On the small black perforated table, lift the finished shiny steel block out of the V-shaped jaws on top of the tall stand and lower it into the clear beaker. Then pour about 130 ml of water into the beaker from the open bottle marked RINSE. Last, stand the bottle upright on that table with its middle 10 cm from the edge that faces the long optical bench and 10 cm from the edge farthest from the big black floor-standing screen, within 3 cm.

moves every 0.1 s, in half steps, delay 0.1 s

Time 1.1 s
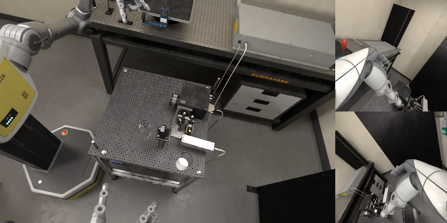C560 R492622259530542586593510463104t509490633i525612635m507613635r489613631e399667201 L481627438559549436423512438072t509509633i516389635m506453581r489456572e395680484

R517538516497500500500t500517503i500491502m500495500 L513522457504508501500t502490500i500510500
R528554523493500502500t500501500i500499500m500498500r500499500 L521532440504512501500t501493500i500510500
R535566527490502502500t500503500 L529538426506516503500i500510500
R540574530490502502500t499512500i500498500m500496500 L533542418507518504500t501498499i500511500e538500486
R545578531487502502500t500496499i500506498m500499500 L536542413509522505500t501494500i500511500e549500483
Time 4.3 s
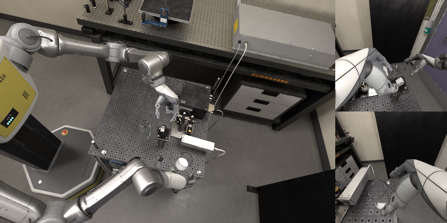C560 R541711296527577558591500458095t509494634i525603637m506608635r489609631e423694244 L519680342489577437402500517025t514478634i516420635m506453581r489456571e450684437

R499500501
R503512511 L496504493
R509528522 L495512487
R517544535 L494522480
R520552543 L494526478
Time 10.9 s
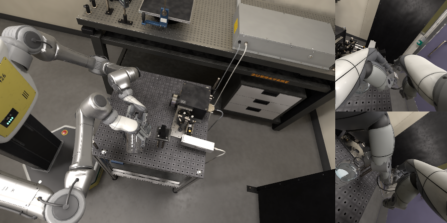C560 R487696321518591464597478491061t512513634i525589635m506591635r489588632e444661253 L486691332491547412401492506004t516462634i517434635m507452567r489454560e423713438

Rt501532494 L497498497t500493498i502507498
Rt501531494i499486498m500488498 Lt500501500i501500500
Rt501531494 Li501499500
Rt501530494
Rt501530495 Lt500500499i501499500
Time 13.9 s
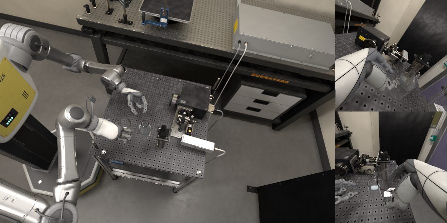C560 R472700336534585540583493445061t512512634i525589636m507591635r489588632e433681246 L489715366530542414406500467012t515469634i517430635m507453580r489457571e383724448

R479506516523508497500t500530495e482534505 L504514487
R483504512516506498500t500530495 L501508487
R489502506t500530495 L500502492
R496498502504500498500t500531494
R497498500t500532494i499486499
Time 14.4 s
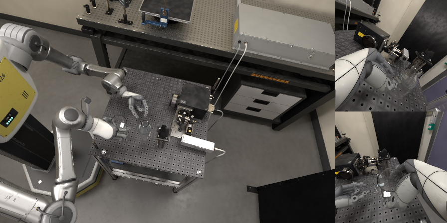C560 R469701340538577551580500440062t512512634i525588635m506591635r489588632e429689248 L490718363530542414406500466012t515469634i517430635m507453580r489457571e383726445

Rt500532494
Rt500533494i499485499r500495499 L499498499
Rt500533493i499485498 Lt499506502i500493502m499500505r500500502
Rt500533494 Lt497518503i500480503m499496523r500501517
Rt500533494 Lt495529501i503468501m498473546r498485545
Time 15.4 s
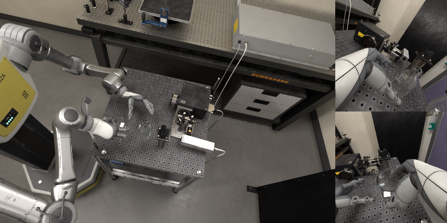C560 R469701340538577551580500440061t512512634i525588635m506591635r489588631e429690247 L490718363530542414406500466103t509509633i524390635m506392636r488394633e383726445

Rt500532494 L498500496t500497500i501501500m500503499r500499499
Rt500532494i498486498 L504506482t501494501i500505501m500504500r500503500
Rt500531494r500496500 L512514464i500506501m500504500
Rt500530495i499487499 L517522447t500495501i500502500
Rt500529495i499487499m500489498 L520528439t500488502i500505501m500503500
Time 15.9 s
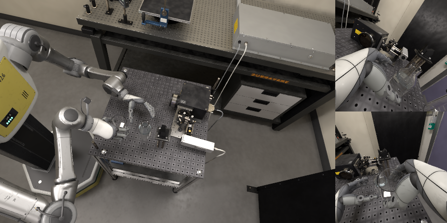C560 R469701340538577551580500440061t512512634i525588635m506591635r489588631e429690247 L492721359530542414406500466096t510504634i525394636m506392636r489393632e384727442

Rt500529495 L518524443501498499500t500499500i500500499m500502500
Rt500529495 L513520454t500495501i500503501
Rt500529495 L509514467t499506499i500498499
Rt500530494 L505510477
Rt500530494m500488498 L501504487i500499499
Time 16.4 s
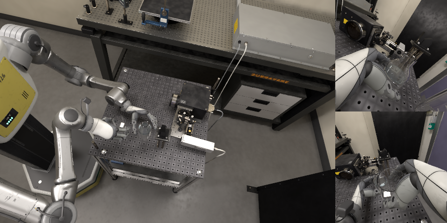C560 R469701340538577551580500440061t512512634i525589635m506591635r489588631e429690247 L497727346531542415406500466090t510501635i525395636m506394636r489394632e388731430

Rt500531494i498486498
Rt500532494i498485498r500495499
Rt500532494
Rt500532494 Li500503500m500502500r500501500
Rt500532494 Lt501496500i500506500m500505500r500504500
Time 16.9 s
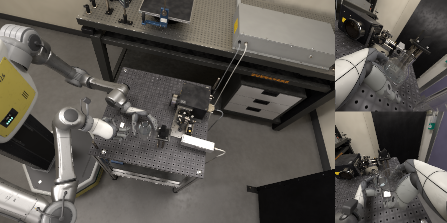C560 R469701340538577551580500440061t512512634i525589635m506591635r489588631e428690247 L497727345531542415406500466093t510504634i525395635m506394636r489394632e389732428

Rt499532494 Lt501493500i500509500m500508500r500508500
Rt499532494 Lt502490500i500510500m500510500r500510500
Rt499532494 Lt502491500i500511500m500511500r500511500
Rt499532494 Lt502491500i500511500m500511500r500511500
Rt499532494 Lt502491500i500505500m500511500r500511500
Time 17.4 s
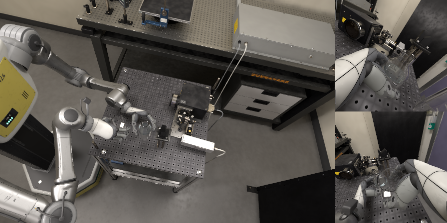C560 R469701340538577551580500440061t512512634i525589635m506591635r489588631e428690247 L497727345531542415406500466068t512492634i525410635m506408636r489407632e389732428

Rt499532494 Lt500502500i500505500m500501500r500505500
Rt499531494 L499494499t500494500m500502499r500501500
Rt499531494 L499480499t501479498i499511499m500505498r500502499
Rt499532494 L499464501501502499500t503464494i499516497m500509498r500504499e513500495
Rt499532494 L497448503504506493500t503463493i499518497m500510498r500505499e521492509
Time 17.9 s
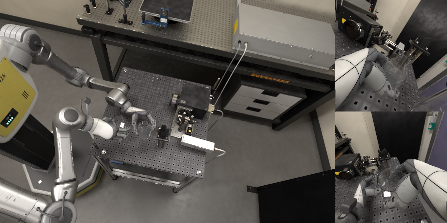C560 R469701340538577551580500440061t512512634i525589635m506591635r489588631e429690247 L497725345531542415406500466060t512490634i524415635m506411635r489412631e389732428

Rt499532494 L497440503508508486500t503462492i499521496m500514498
Rt499531494 L497440506512512478500t503463492
Rt499531494 L496448507516514474500t503463492r500505500
Rt499531494 L496454507516516474500t503462492
Rt498532494 L495458506516516474500t503462492
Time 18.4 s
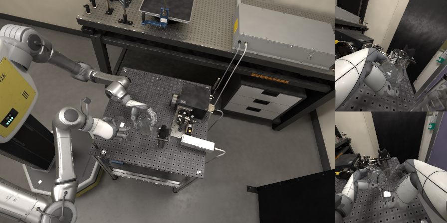C560 R469701340538577551580500440061t512512634i525589635m506591635r489588631e429690247 L497712347530546417405519476058t512489634i525416635m506412636r488412631e396727435

Rt498532494 L492458503516516474500t503463492
R497496497t498531494 L490460502516516474500t502464492i499519496
Rt498531494 L492460500516516474500t502465493i499518497m500512498
Rt498531494 L489460497516516474500t502466494i499517497
Rt498532494 L487460496515516476500t502466494
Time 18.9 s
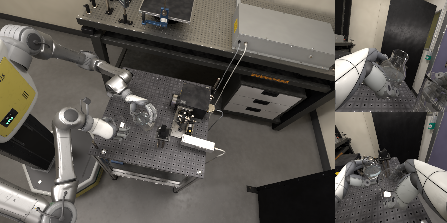C560 R469701340538577551580500440061t512512634i525589635m506591635r489588631e428690247 L496703348530551420410544494059t512489634i525417635m506413636r488413632e404717449

Rt498532494 L484458496515516476500t502467494i499516497m500511497
Rt498531494 L484456496516516474500t502468494
Rt498531494 L483456495515514476500t502469495i499515498m500510498
Rt498531494i499486498 L483460492511512483500t502469495
Rt498532494 L486468492508508488500t502468495
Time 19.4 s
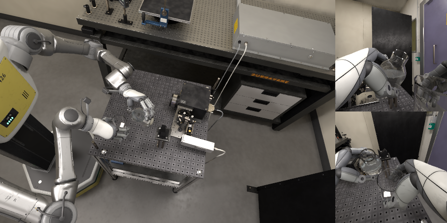C560 R469701340538577551580500440061t512512634i525589635m506591635r489588631e428690247 L492693347532555423423562513059t512490634i525417635m506413635r488413632e412705459

Rt498532494 L491480495504504493500t502468495
Rt498531494 Lt502469495
Rt497531494 Lt502468494
Rt497531494r501496500 Lt502467494i499515497
Rt497531494 Lt502466494m500510498
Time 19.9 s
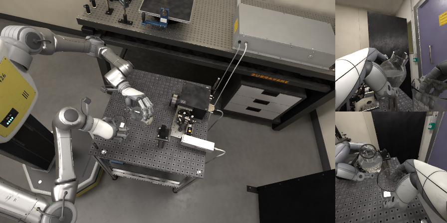C560 R469701340538577551580500440061t512512634i525589635m506591635r489588631e428690247 L491690346532556423426565516059t512490634i525417636m506413636r488413632e414701461

Rt497531494 Lt502465494i498516497r501504499
Rt497531494 Lt502465494
Rt497531494 L496496499t502465494
Rt497531494 Lt502465494
Rt497531494 Lt502465494
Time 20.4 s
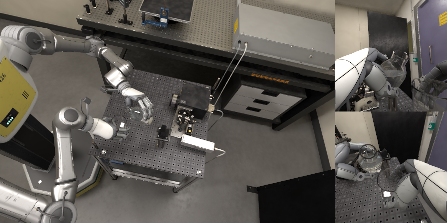C560 R469701340538577551580500440061t512512634i525589635m506591635r489588631e428690247 L491690346532556423425565516059t512490634i524418635m506413636r489413631e414701461

Rt497531494 Lt502465494m500511498
Rt497531494 Lt502465494
Rt497531494 L495494490501500490500t502465494
Rt497531494 L495488479502500474500t502465494m500510498
Rt497531494m501488498 L495484470502500466500t502465494
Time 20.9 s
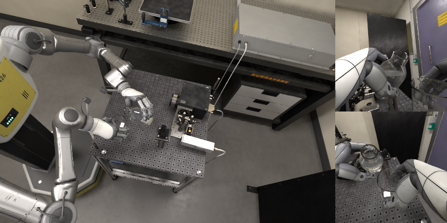C560 R469701340538577551580500440061t512512634i525589635m506591635r489588631e428690247 L491690345534555424429568517059t512490634i524418635m506413636r489413631e414702461

Rt497531494 L494482472503500465500t502465494
Rt497531494 L494484478505502463500t502465494i499516497
Rt497531494i499486499 L495484482506502464500t502465494r500504500e501514484
Rt497531494m500488498 L495486487505502469500t502465494e501510487
Rt497531494 L493486493505502472500t503464493i499519496m500513497
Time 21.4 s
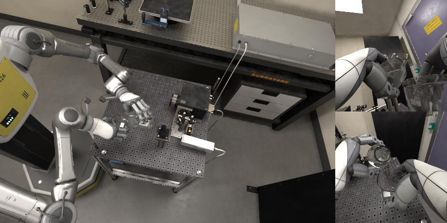C560 R469701340538577551580500440061t512512634i525589635m507591635r489588631e429690247 L491686339550543425455587520059t512490634i525418635m507413636r489413631e413708455

Rt497531494 L494488497505502472500t503464493
Rt497531494 L496492499503500473500t503464493r500505499
Rt497531494 L496494499501500476500t503464493
Rt497531494 L496492499502500477500t503464493
Rt497530494 L496492499502500477500t503464494i498517497
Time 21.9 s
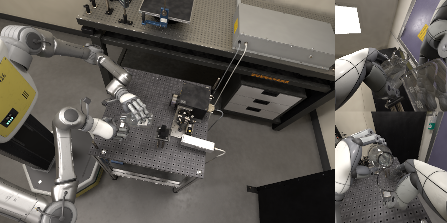C560 R469701340538577551580500440061t512512634i526589636m507591635r489588631e428690247 L491684339559532426477595523058t512491634i525419635m507415635r489414631e412709454

Rt497530494 L494492497501500479500t503464494m499511498
Rt497530494 L494492497501500484500t503465494i498516497
Rt497531494 L496494499503500491500t503465495
Rt497531494 L497496500501502496500t503466495i499515497
Rt497530494 L496496499500502497500t503467495m500510498
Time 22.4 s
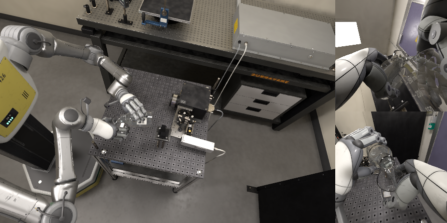C560 R469701340538577551580500440061t512512634i526588636m507591635r489588631e428690247 L491682339563524426491597524058t512492634i525420635m506415635r489415631e412709454

Rt497530494 L496494499501500496500t503467495
Rt497530494 L496494499501500496500t503467495i499514497
Rt497530494 L496494499501500496500t503468495
Rt497530494 L496496499501500496500t503468495
Rt497531494 L496496499500500494500t503467495
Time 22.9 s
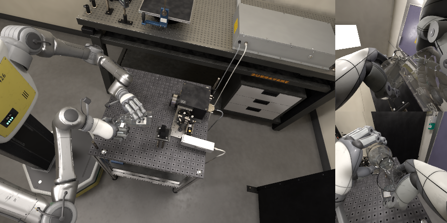C560 R469701340538577551580500440061t512512634i526588636m507591635r489588631e428690247 L490682339563522426494597524058t512492634i525420635m507415635r489415631e412709454

Rt498531494 L496496499t503467495
Rt498530494 L497494497501500496500t503466495i498515497
Rt498530494 L497494497501500496500t503466495
Rt498530494 L496496499501500496500t503466495
Rt498530494 L496496499501500496500t503466495
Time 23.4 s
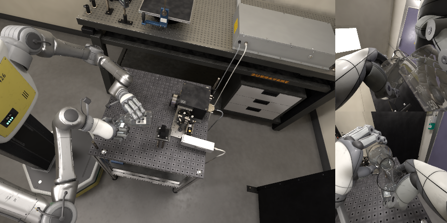C560 R469701340538577551580500440061t512512634i526588636m507591635r489588631e428690247 L490681339564520426498597524058t512492634i525420635m507415635r489415631e412709454

Rt498530494 L496496499500500494500t503466495
Rt498530494 L496494499t503466495
Rt498530494 L496496499501500496500t503466495
Rt498530494 L496496499501500496500t503466495
Rt498530494 L496496499501500496500t503466495
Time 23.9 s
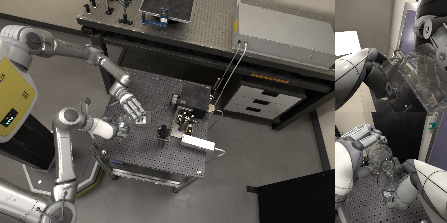C560 R469701340538577551580500440061t512512634i526588636m507591635r489588631e428690247 L490681339565517426502597525058t512492634i525420635m507415635r489415631e412709454

Rt498530494 L497494497501500496500t503466495
Rt498530494 L497494497500500494500t503466495
Rt498530494 L496496499t503466495
Rt498530494 L496496499501500496500t503466495
Rt498530494 L496496499501500496500t503466495
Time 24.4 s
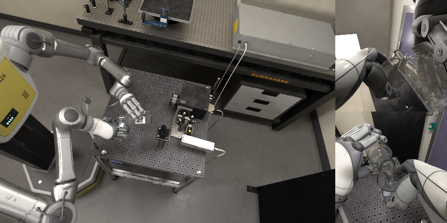C560 R469701340538577551580500440061t512512634i526588636m507591635r489588631e428690247 L490681339565515426506597525058t512492634i525420635m507415635r489415631e412710454

Rt498530494 L496496499500500494500t503466495
Rt498530494 L496496499500500494500t503466495
Rt498530494 L497496497501500501500t503466495
Rt498530494 L499500499499500513500t503466495
Rt498530494 L501504499499500524500t503466495
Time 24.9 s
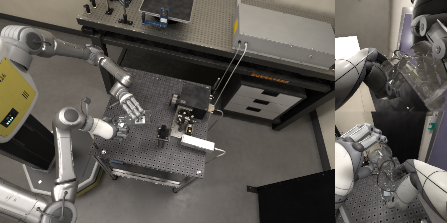C560 R469701340538577551580500440061t512512634i526588636m507591635r489588631e428690247 L490680339566514426507597525058t512492634i525420635m507415635r489415631e412709454

Rt498530494 L503506500498500531500t503466495
Rt498530494 L503506500498500537500t503466495
Rt498530494 L501506499497500538500t503466495
Rt498530494 L500504497497500538500t503466495
Rt503533494i498484498m499487498r499496500 L499502499498500537500t503466495
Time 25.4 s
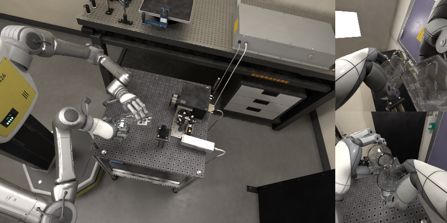C560 R469701340538577551580500440061t512512634i526588636m507591635r489588631e428690247 L491684339558532425477595523058t512492634i525420635m507415635r489415631e413709455

Rt503533494 L499504499498500537500t503466495
Rt503532494 L500506500498500537500t503466495
Rt503532494 L500508500498500537500t503466495
Rt503532494 L500508500498500537500t503466495e508504488
Rt503532494 L499506499499498530500t503466495e507508487
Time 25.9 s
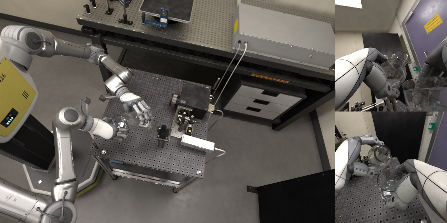C560 R469701340538577551580500440061t512512634i525588635m506591635r488588632e428690247 L491687339543549424445581521058t512492634i525420635m507415636r489415631e414708454

Rt503532494 L499504499499498518500t503466495
Rt503532494 Lt503466495
Rt503532494 Lt503466495
Rt503532494 Lt503466495
Rt503532494 Lt503466495
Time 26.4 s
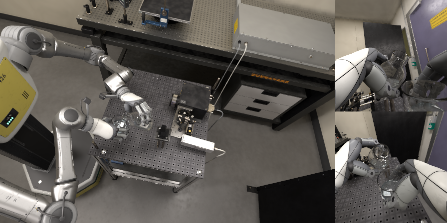C560 R469701340538577551580500440061t512512634i525588635m506591635r488588632e429690247 L491688339538553424436574520058t512492634i525420635m507415636r489415631e415709453

Rt503532494 Lt503467495
Rt503532494 L497500506500500503500t503467495
Rt503532494 L498508520499498504500t503467495
R504504493t503532494 L500518538496492507500t503466495
R516514483t503532494 L500526555495488511500t503466495
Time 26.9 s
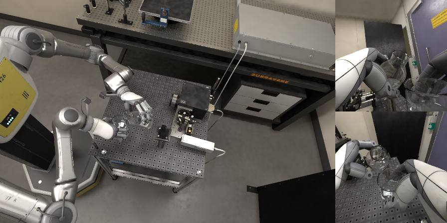C560 R469701340538577551580500440061t512512634i525588635m506591635r488588632e429690247 L491690342538553424434573518058t512492634i525420635m507415636r489415631e413709454

R529522469500498500500t503532494 L498530567493484516500t503466495
R540528458499496501500t503532494e480484445 L496530571493480519500t503467495
R550530453499494501500t503532494e480480445 L492528570494480521500t503467495
R552530453499494499500t503532494e480482448 L492524567492480523500t503467495
R555530456499494499500t503532494e482482455 L491520565491478521500t503466495
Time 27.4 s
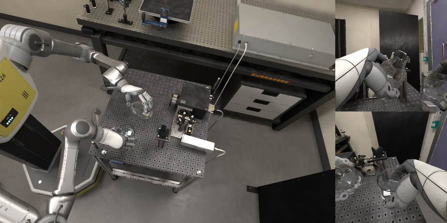C560 R479709332536578552582500443061t512512634i525588635m506591636r488588632e424688237 L491698360540555427421561502058t512492634i525420635m507415636r489415631e397712459

R557526457500494500500t503532494e486480462 L489518564491478521500t503466495
R560522457500494500500t503532494e489480468 L488516563492478523500t503467495
R562518457500494500500t503532494e494480475 L488516560492478523500t503467495
R565514460499494501500t503532494e500478483 L486512558491478521500t503467495
R567512464499492501500t503532494e504478490 L488512560491478521500t503467495
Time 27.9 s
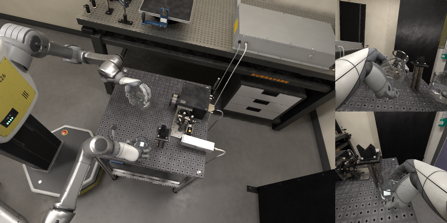C560 R496716321532578553585500448061t512512634i525588635m506591636r488588632e421683228 L489704377543557430412543481058t512492634i524420635m507415636r489415631e382717458

R568510468499492499500t503532494e508478494 L486512561492478523500t503466495e466514487
R571508468499494499500t503532494e514478500 L485512563492478523500t503466495
R571504471500494500500t503532494e519478507 L483512564492478523500t503467495
R571500474500494500500t503532494e522478512 L482512566492478523500t503467495
R572496477499494499500t503532494e525478518 L479510568494478521500t503467495
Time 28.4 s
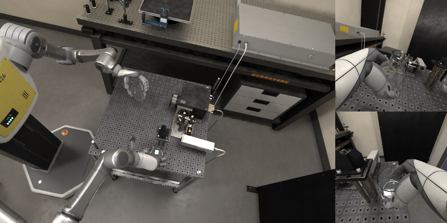C560 R515720314527579554589501454061t512512634i525588635m506591636r488588632e424677227 L486708395544561434411522460058t512491634i524420635m507415636r489415631e371719456

R574496480497496500500t503532494e529476525 L477512574494480521500t503467495
R574494482499496499500t503532494e532476530 L475514578492480520500t503467495
R575494485499496499500t503532494 L474516583492482520500t503467495
R575496488t503532494 L473518584495486514500t503467495
R575500491t503532494 L473520584t503467495
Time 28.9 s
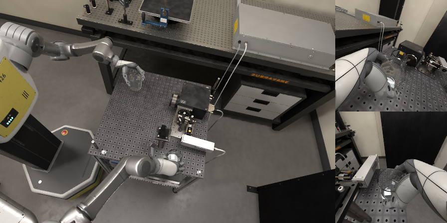C560 R535720309524580554591501458061t512512634i525588635m506591636r488588632e431671233 L480713416544564437417502444058t512491634i524420635m507415636r489415631e361716460

R562512495t503532494 L472526579500498503500t503467495e448470523
R544526497t503532494 L472532570t503467495
R524532498t503532494 L479536552t503467495
R508526497t503532494 L487536529t503467495
R499516499t503532494 L493530510t503467495
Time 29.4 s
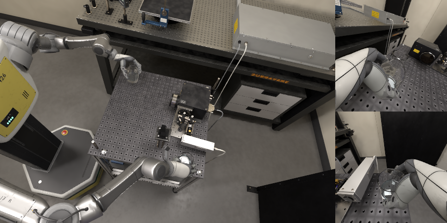C560 R548727308525580554591501458061t512512634i525588635m506591636r488588632e437672245 L474722434543565437418500443058t512491634i524420635m507415636r489415631e348708466

Rt503532494 L496522502t503467495
Rt503532494 L497512500t503467495
Rt503532494 L497504500t503467495
Rt503532494 Lt503467495
Rt503532494 Lt503467495
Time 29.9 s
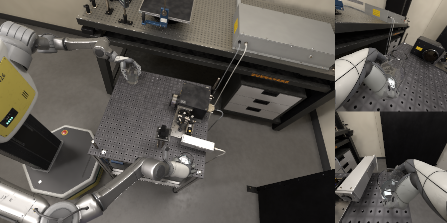C560 R548728308525580554591500458061t512512634i525588635m506591635r488588632e437674246 L474726435544564437418500443058t512491634i525420635m507415636r489415631e346708465

Rt503532494 Lt502468496i499514497
R499502499t502527496i499488499m500490499r500498500 L500502497t501485499i500507499m500505499r500502500
Rt500509501i499500501m500501500r500506500 Lt500501500i499500500m500500501r500499500
Rt498491501i500512501m500511500r500514500 Li500499500m500499500
Rt498485500i500515500m500513500r500516500 L499500499r500499500
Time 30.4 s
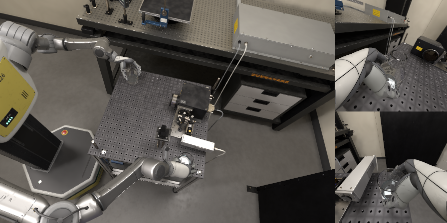C560 R548728308525580554591500458063t512512634i525591636m506593636r488591632e437674246 L474727435544565437418500443061t511493634i525419635m507414636r489414631e346708465

Rt497483498i500515498m500512499 Lt500499500i500499500m500499499r500499500
Rt499490499i500507499m500505500 Lt500501500i500498500m500498500r500498500
Rt500498500i500502500m500501500 Lt499504500i500494500m500494500r500494500
Rt500501500i500499500 Lt499506500i500488500m500491500r500491500
Lt499507500i500485500m500489500r500489500
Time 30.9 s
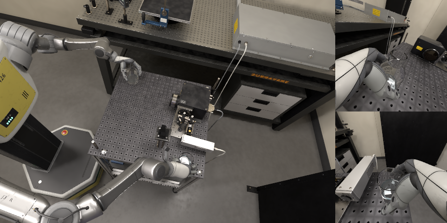C560 R548728308525580554591500458093t510497634i525606636m506605635r488605632e437674246 L474727435544565437418500443068t511496634i525414635m507410636r489409631e346708465

Lt499507500i500486500m499489500r500489500
Lt499506500i500489500m499491500r500491500
Lt500503500
Lt500499500
Lr500499500
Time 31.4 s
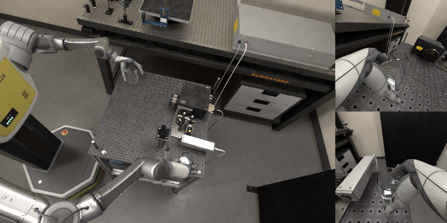C560 R548728308525580554591500458091t510498634i525605635m506605636r488605632e437674246 L474727435544565437418500443093t510505634i525396636m506396636r489395631e346708465

R494490495 L494490503
R493480487 L490480510t500499500
R489466476e498472473 L482466519
R484454468 L477454528
R479442461 L471446536
